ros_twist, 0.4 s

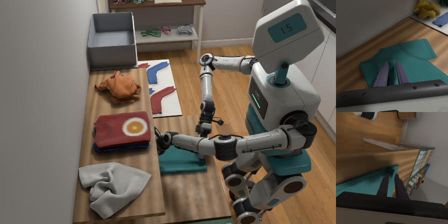R 381 16 797, 25 75 -62, -1 64 77, 19. L 684 -32 804, 57 -36 -74, -54 -84 0, 26. Base. Camera 679 1021 2006, -10 -75 -66, -99 13 0

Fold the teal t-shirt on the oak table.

right_twist: {linear: {x: 0.000, y: -0.069, z: 0.025}, angular: {x: -0.22, y: 0.00, z: 0.00}}
right_gripper: {position: 0.031}
left_twist: {linear: {x: -0.033, y: -0.040, z: 0.036}, angular: {x: 0.00, y: 0.00, z: 0.00}}
left_gripper: {position: 0.035}
cmd_vel: {linear: {x: 0.000, y: 0.000}, angular: {z: 0.000}}
